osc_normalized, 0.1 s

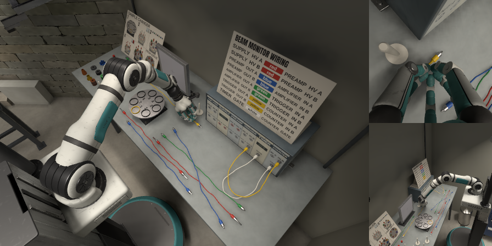R 657 128 41, 14 -51 -85, -99 0 -16, 10, tips 0 -13 147, 12 -4 146, 8 11 147, -8 11 146, -12 -4 146. Base. Camera 186 -435 1064, 34 46 -82, 74 -67 -7

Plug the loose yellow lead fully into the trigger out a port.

[0.004, -0.026, -0.020, 0.000, 0.000, 0.000, 0.88, 0.000, 0.000, 0.000, 0.000, 0.000, 0.000, 0.000, 0.000, 0.000, 0.000, 0.000, 0.000, 0.000, 0.000, 0.000, 0.000, 0.000, 0.000]
